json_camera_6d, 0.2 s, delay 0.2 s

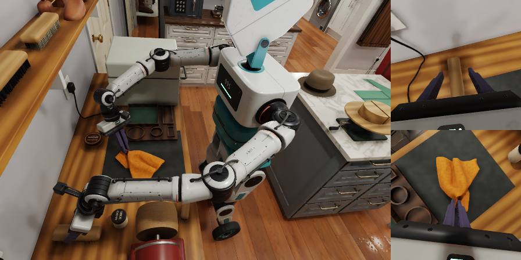R -313 86 965, 13 81 57, -61 51 -60, 6. L -390 304 692, -57 59 57, -4 -71 70, 78. Base. Camera 830, 11 -70 -71
{"right": {"position": [-0.313, 0.086, 0.965], "rotation": [0.783, 0.271, -0.560, -0.609, 0.515, -0.603], "gripper": 0.006}, "left": {"position": [-0.390, 0.304, 0.692], "rotation": [-0.818, -0.380, -0.431, -0.036, -0.715, 0.698], "gripper": 0.078}, "base": [0.000, 0.000, 0.000]}

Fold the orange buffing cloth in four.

{"right": {"position": [-0.313, 0.086, 0.965], "rotation": [0.783, 0.274, -0.558, -0.610, 0.514, -0.603], "gripper": 0.005}, "left": {"position": [-0.384, 0.293, 0.690], "rotation": [-0.818, -0.380, -0.431, -0.035, -0.715, 0.698], "gripper": 0.073}, "base": [0.000, 0.000, 0.000]}
